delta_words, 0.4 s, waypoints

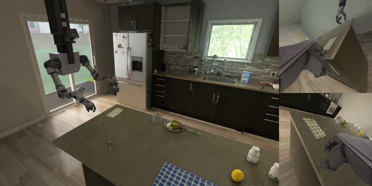R -505 757 1390, 3 100 6, 100 -3 3, 36, tips 15 21 124, 23 72 125, 5 73 125, -11 40 66, -27 37 60. L -326 772 1870, 5 93 -37, -21 37 90, 36, tips 15 -22 124, 23 -72 125, 5 -72 125, -11 -40 66, -27 -38 60. Base. Camera 852, 0 37 93, 100 0 0

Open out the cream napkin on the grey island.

R right 92 down 21 away 53 tipaway 0 close 1i500500500r500500500l500500500 L right 22 down 13 near 163 tipaway 11 ccw 10 tipleft 4 close 1t500500500i500500500m500500500r500500500l500500500 B500500500
